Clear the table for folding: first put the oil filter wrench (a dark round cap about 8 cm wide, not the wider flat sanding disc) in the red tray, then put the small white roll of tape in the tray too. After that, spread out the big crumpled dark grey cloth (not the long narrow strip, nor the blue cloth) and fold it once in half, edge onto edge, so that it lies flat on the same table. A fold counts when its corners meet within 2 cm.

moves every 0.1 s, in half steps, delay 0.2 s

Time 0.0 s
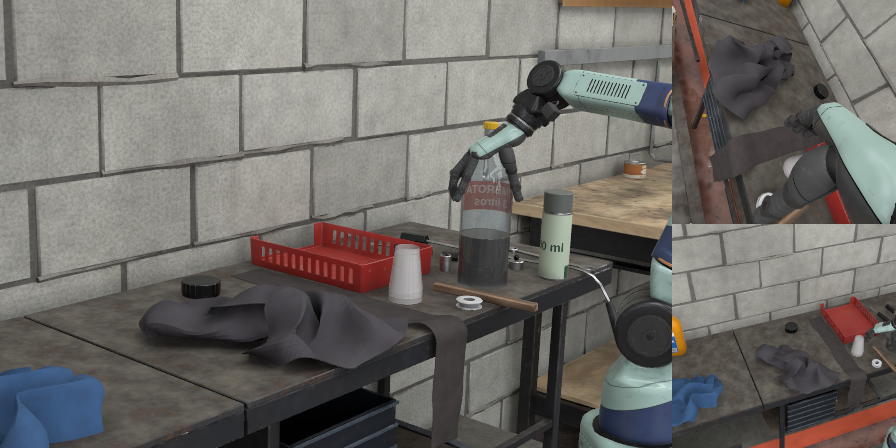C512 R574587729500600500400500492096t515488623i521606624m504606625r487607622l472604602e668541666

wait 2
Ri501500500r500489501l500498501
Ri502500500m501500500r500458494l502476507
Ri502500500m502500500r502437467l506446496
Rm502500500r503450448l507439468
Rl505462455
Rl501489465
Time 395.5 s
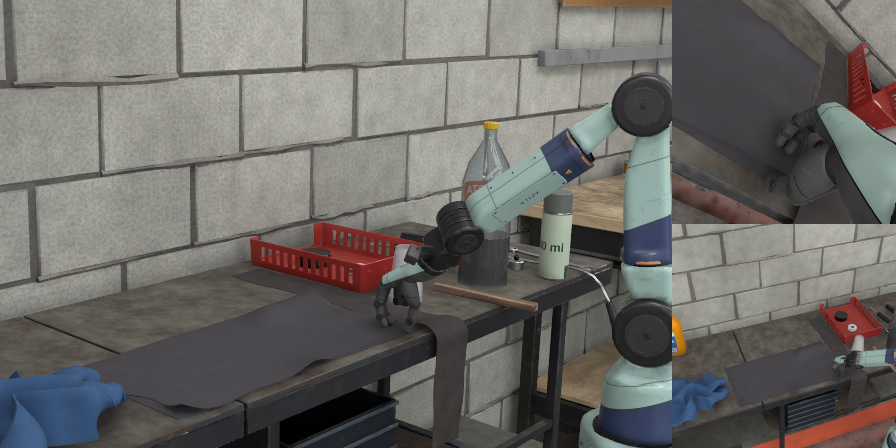C512 R534647717498600502424497565030t515525625i524570625m506569625r490540566l479539560e630537679

Rt501516496i499494499m500493498r500500499l500500499
Rt502528490i498487496m499487495r500500497l501500497
Rt503531487i498484495m499485493
Rt502518493i499489497m500491497r500500497l501501497
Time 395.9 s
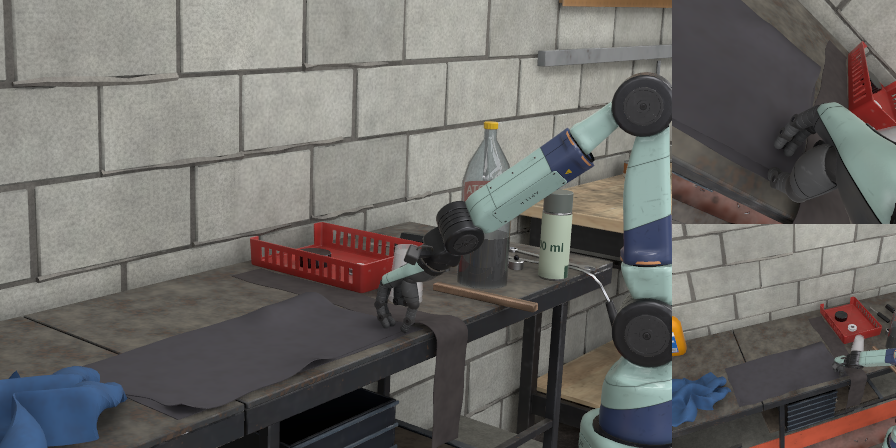C512 R534647717498600502424497565008t516539622i523564624m506561623r490540565l479539559e630537679

Rt499480506i502507503m501509504r500500502l500500502
Ri502508503m501510505r500500502l500500502
Ri502509503
Rt499492502i501508503m500504502r500500502l500500501
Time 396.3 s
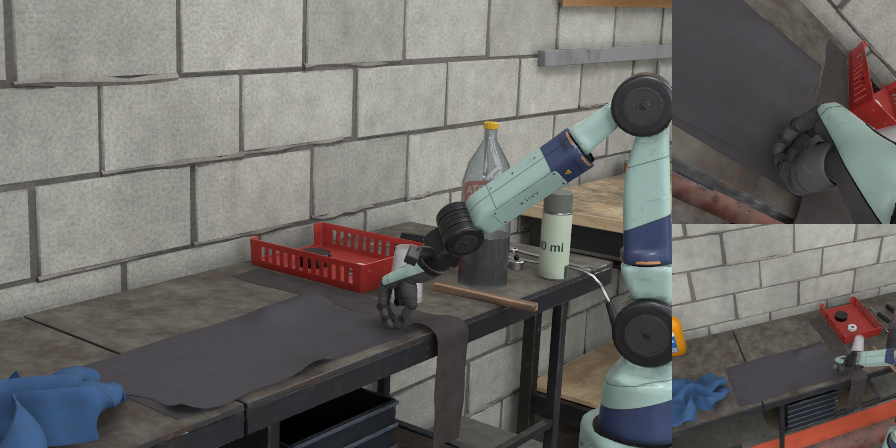C512 R534647717498600502424497565009t516536622i523560624m506561624r490540564l479539558e630537679

Ri501507502m500503501
R500500500i501507502
hold
Ri501506501
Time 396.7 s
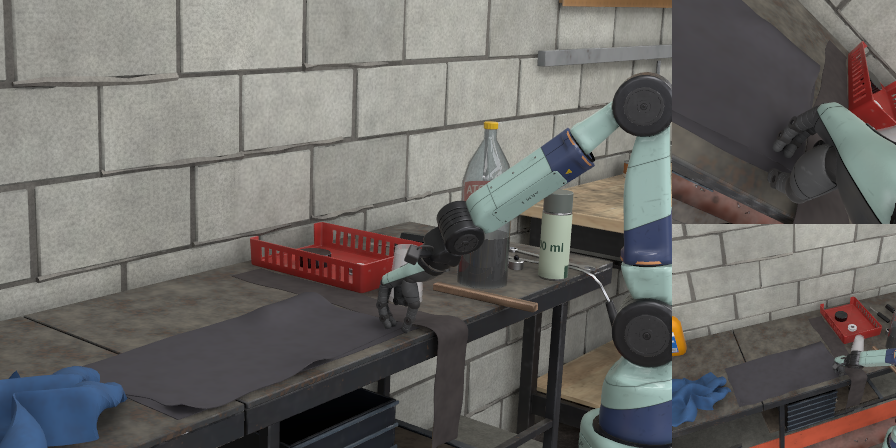C512 R534647717498600502424497565021t515528624i524564626m507565625r490540566l479539559e630537679

hold
hold
Rm500499500
Ri500502500
Ri500501500
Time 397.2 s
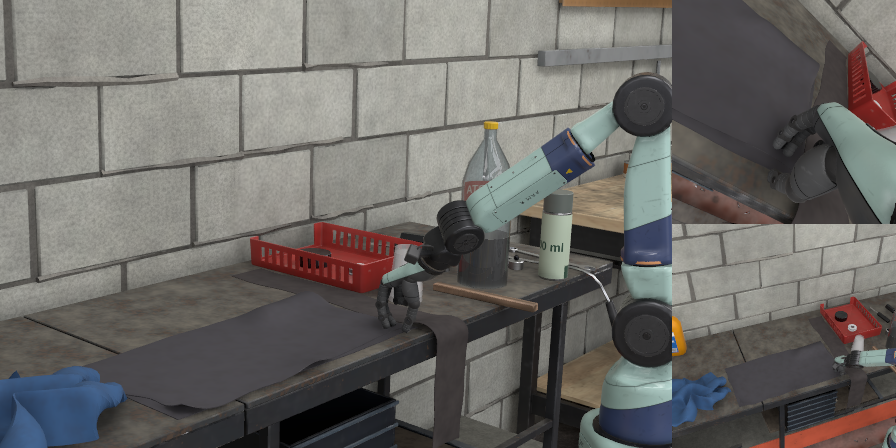C512 R534647717498600502424497565023t515528624i524567626m506565625r490540566l479539559e630537679

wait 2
R500492500i499500500
R500480500i500499500
R500470500
R499466497i500498500
R496466492501498503500
R491468482504496506500
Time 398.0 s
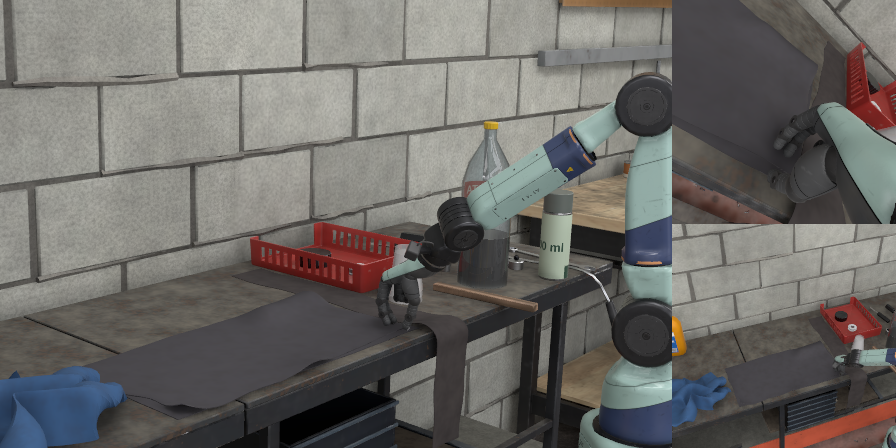C512 R534645717498600502424497565022t515528624i524566626m506565625r490540566l479539559e631537678

R482472462509490512500
R471472439514482520500
R463474419517478525500
R459474411518476528500
